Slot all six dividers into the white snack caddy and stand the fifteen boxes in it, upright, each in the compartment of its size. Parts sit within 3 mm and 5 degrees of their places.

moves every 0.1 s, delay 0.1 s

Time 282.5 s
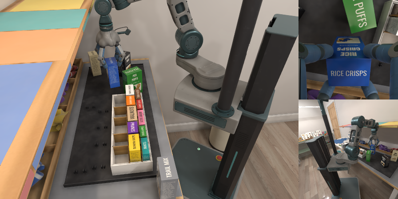C538 R451621483501600501454502411072t500455657i546500657m500546657r454500657e520538494

R513492447500506499500
R512495446500506499500
R510498445499506500500
R510499446499506501500
R510499449499505502500
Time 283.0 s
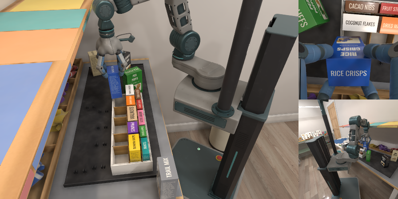C538 R458618452502600502442502418072t500455656i546500657m500545657r454500657e519537482

R510499453498504502500
R509499463
R507499476
R504499488
R502500496
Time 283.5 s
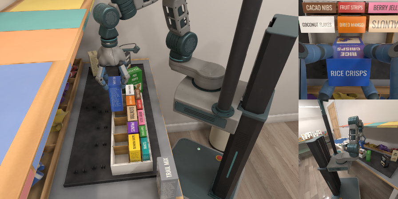C538 R462618434499600500438500421072t500455656i546500657m500545657r454500657e518537476

hold
hold
R500499500
R501502501
R504507501500500499500
